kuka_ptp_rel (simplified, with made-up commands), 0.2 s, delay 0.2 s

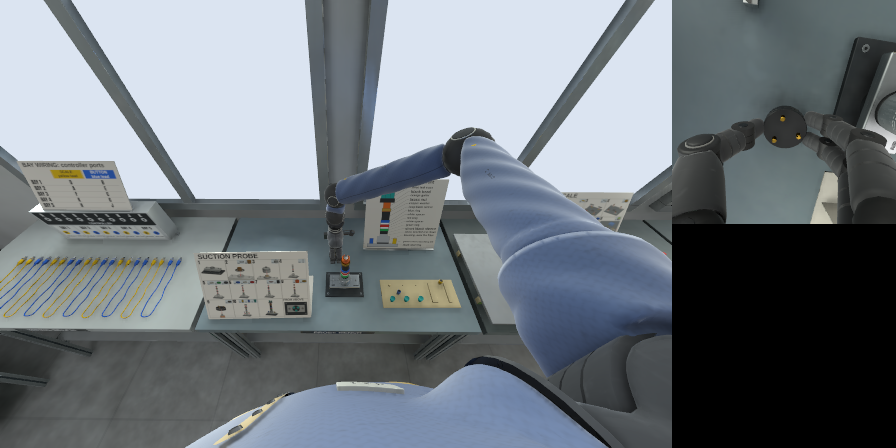R joints 81 24 -120 89 -57 -7 -20, 744 -108 51, 0 0 -100, -100 9 0, 50, tips 0 -36 176, 15 35 178, -15 36 178. Torso joints 940. Base. Head -9 48. Camera 137 -17 953, 66 -10 -75, -16 -99 0

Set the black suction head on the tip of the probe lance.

PTP_REL {A1 4.20, A2 1.54, A3 -1.97, A4 4.81, A5 0.09, A6 0.94, A7 -13.94}
GRIP(34.7)
